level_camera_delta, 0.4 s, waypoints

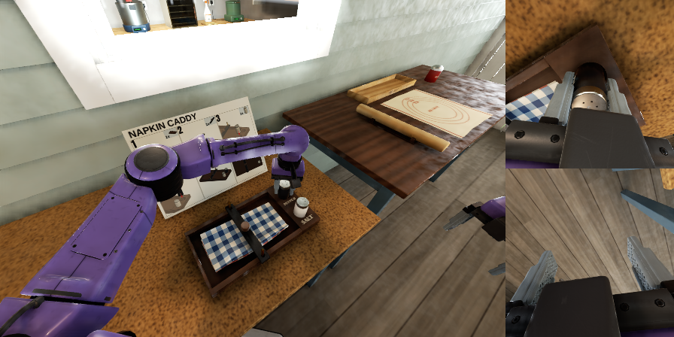R 502 433 189, -1 100 0, -26 -1 97, 94. L 106 516 420, 0 100 0, 99 0 -12, 40. Base. Camera 574, 0 70 71, 100 0 0

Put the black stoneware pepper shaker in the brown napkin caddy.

R500500500 L499506500500500500460 B500500500
